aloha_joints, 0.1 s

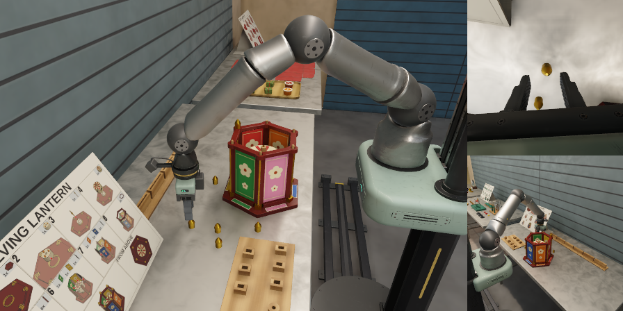R joints -30 54 -11 82 13 45 0, 600 237 885, 0 0 -100, 26 -97 0, 42. Torso joints 595. Base. Camera 323 952 1514, 18 -84 -52, -98 -20 0
[-0.525, 0.948, -0.194, 1.427, 0.222, 0.789, -0.006, 0.38, 0.595, 0.000, 0.000, 0.000]

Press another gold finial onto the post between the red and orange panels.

[-0.520, 0.970, -0.188, 1.427, 0.224, 0.766, -0.010, 0.38, 0.595, 0.000, 0.000, 0.000]
